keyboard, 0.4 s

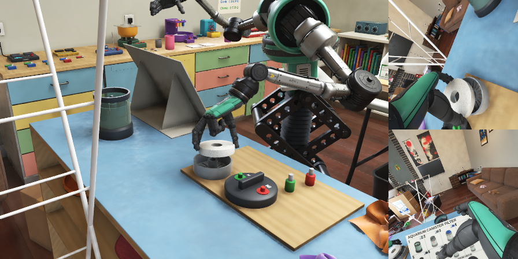R -105 132 1541, 8 51 -86, -98 -12 -16, 96, tips 15 -12 123, 21 106 124, 4 106 125, -13 107 122, -28 104 102. L 67 430 906, 3 96 -29, 99 2 14, 95, tips 15 6 124, 24 -104 125, 7 -103 126, -10 -42 56, -22 -41 51. Base. Camera 526, 0 39 92, 100 -1 0

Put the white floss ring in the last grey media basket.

L> a7 f10 w5 k1 x15
